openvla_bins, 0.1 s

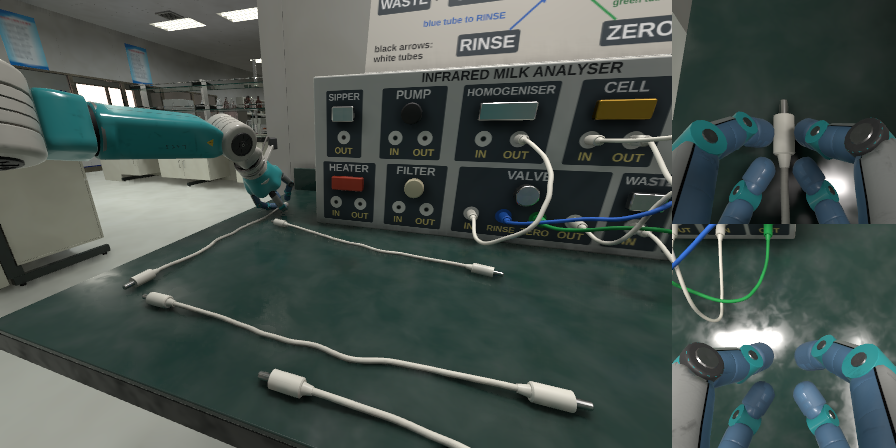R 469 -82 117, 18 60 78, 49 63 -60, 22, tips 0 -18 123, 18 0 123, 0 18 123, -18 0 123. L -137 -56 676, 24 46 86, 83 -55 6, 22, tips 0 18 123, 17 0 123, 0 -17 123, -17 0 123. Base. Head 19 19. Camera 191, 0 -95 -33

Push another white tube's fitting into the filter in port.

128 128 128 128 128 128 46 128 128 128 128 128 128 128 128 128 128 128 128 128 129 129 128 128 128 44 128 128 128 128 128 128 128 128 128 128 128 128 128 128 128 128 128
